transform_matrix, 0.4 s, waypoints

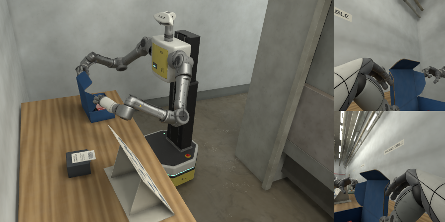R 610 -227 180, 9 85 -52, 70 32 64, 45, tips 14 20 134, 26 82 135, 7 81 135, -11 43 72. L 641 184 181, -3 -85 -52, -65 41 -64, 45, tips 14 -20 134, 25 -81 136, 6 -81 135, -12 -82 132. Base. Camera 1156 1636 1009, -49 -71 -50, -84 54 5
right matrix: -0.708 0.700 0.090 0.610 0.423 0.320 0.848 -0.227 0.565 0.638 -0.523 0.180; gripper: 0.045; thumb: 0.014 0.020 0.134; index: 0.026 0.082 0.135; middle: 0.007 0.081 0.135; ring: -0.011 0.043 0.072
left matrix: -0.756 -0.654 -0.029 0.641 -0.322 0.410 -0.853 0.184 0.570 -0.636 -0.521 0.181; gripper: 0.045; thumb: 0.014 -0.020 0.134; index: 0.025 -0.081 0.136; middle: 0.006 -0.081 0.135; ring: -0.012 -0.082 0.132
base: 0.000 0.000 0.000

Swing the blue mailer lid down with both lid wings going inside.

right matrix: -0.528 0.815 -0.241 0.653 0.131 0.359 0.924 -0.228 0.839 0.456 -0.296 0.199; thumb: 0.013 0.020 0.134; index: 0.025 0.081 0.135; ring: -0.010 0.043 0.071
left matrix: -0.537 -0.756 -0.373 0.683 -0.061 0.476 -0.877 0.176 0.841 -0.449 -0.301 0.198; thumb: 0.013 -0.021 0.134; index: 0.025 -0.080 0.136; ring: -0.011 -0.083 0.132
